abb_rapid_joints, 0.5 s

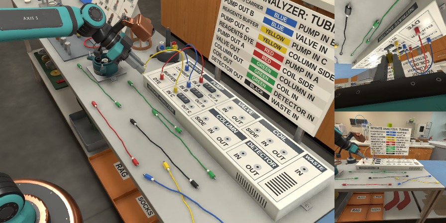R joints -5 -13 118 -43 52 70, 620 -74 172, 49 -50 -71, 71 70 -1, 14. Camera 105 -848 769, 48 59 -65, 78 -63 0
MoveAbsJ [-4.8,-13.2,118.0,-43.2,52.1,70.3], vmax, fine, tool0;
g_MoveTo 13.7;

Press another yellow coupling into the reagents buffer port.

MoveAbsJ [-14.5,-2.9,111.4,-62.4,65.5,97.6], vmax, fine, tool0;
g_MoveTo 0.0;
